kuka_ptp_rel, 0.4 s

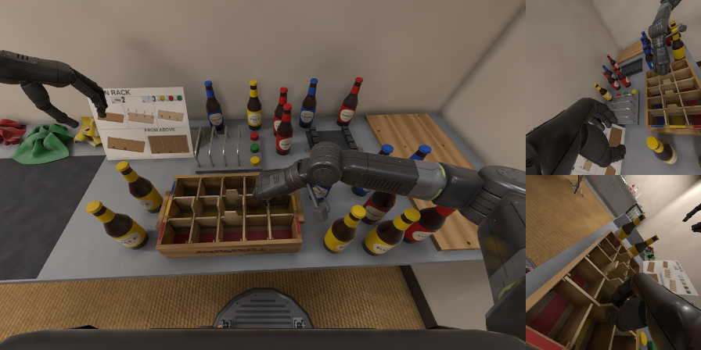R joints 67 40 -85 115 73 -47 -24, 374 -13 902, 20 6 -98, -5 100 5, 1, tips 15 38 124, 20 53 125, 4 54 125, -12 49 122, -27 51 109. L joints 94 77 -72 91 118 -78 -39, 442 381 1144, 5 -7 -100, -57 82 -9, 40, tips 15 -19 125, 21 -74 125, 4 -74 126, -13 -75 122, -28 -76 110. Torso joints 333. Base. Head 0 52. Camera 74 2 1417, 61 0 -79, 0 -100 0

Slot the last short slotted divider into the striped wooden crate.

R: PTP_REL {A1 -0.36, A2 -0.13, A3 -0.13, A4 -0.26, A5 -0.34, A6 0.24, A7 -0.10}
R: GRIP(0.0)
R: SET_thumb({thumb_x 0.5, thumb_y -11.0, thumb_z 3.5})
R: SET_index({index_x 0.5, index_y 8.0, index_z 2.7})
R: SET_middle({middle_x -0.3, middle_y 3.5, middle_z 1.1})
L: GRIP(40.2)
